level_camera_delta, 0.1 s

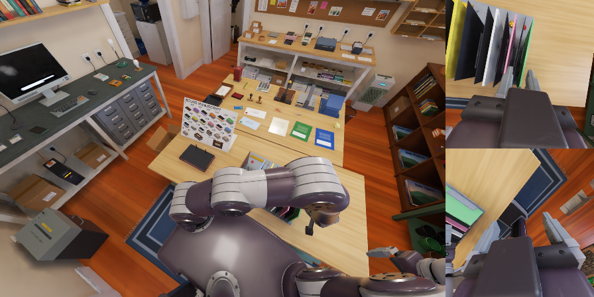R 520 608 -35, 1 100 0, 39 0 -92, 94. L 377 697 210, 26 86 44, 87 0 -50, 30. Base. Head 33 54. Camera 914, 0 81 59, 100 0 0

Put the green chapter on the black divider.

R500500500 L502505481499504501500 B500500500
